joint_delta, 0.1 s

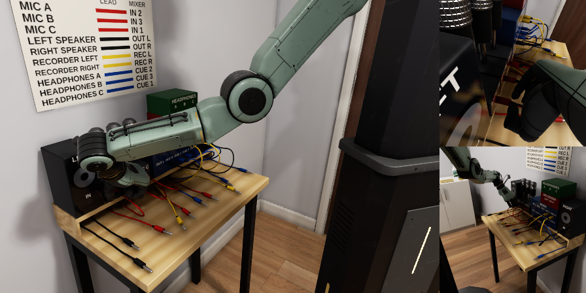R joints -85 32 45 -36 -91 155, 282 549 78, 30 31 -90, 54 -83 -10, 4, tips 21 41 128, 24 73 131, 8 53 87, -13 48 78. Torso joints 789. Base. Camera -465 468 539, 89 -25 -39, -27 -96 2

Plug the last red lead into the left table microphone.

R495482541502477489503t504496501i500501500m500499501r500501502
